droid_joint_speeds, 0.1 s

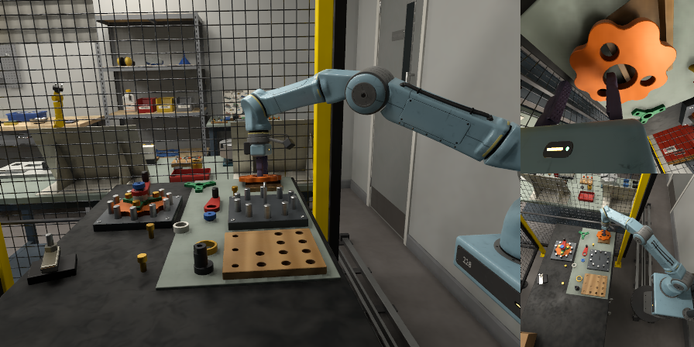R joints 31 61 -10 45 -12 99 -55, 632 -355 24, -1 19 -98, 27 94 19, 56. Torso joints 588. Base. Camera 685 692 318, -5 -96 -27, -100 6 -3

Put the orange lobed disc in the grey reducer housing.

[0.02, 0.01, 0.00, -0.01, -0.01, 0.01, -0.02, 0.34, 0.000, 0.000, 0.000, 0.00]
